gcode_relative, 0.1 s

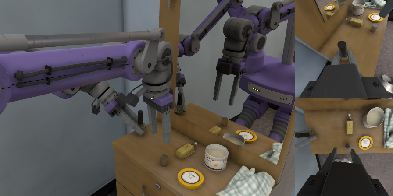R 559 -73 99, 12 -1 -99, -12 -99 -1, 46. L 617 71 21, 39 -63 -67, -85 -52 0, 23. Camera 89 -519 546, 61 65 -46, 73 -68 1

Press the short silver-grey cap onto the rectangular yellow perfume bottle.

T1 G91 G1 X0.0 Y-2.8 Z-8.5 A0.0 B-0.8 C1.5 S45.9
T2 G91 G1 X0.8 Y0.5 Z-1.9 A0.0 B0.0 C0.0 S0.0
